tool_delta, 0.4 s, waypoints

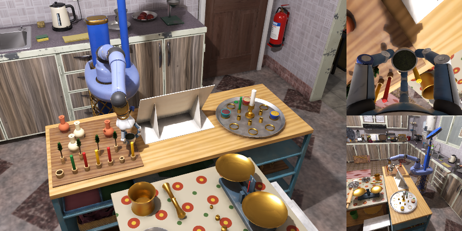R -220 1068 1274, 11 99 13, 67 3 -74, 52, tips 0 -33 147, 29 17 146, -30 17 146. Base. Camera 1176, 0 59 81, 100 0 0

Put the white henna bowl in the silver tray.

R547493366493496551485t500511497i487492496m513492496
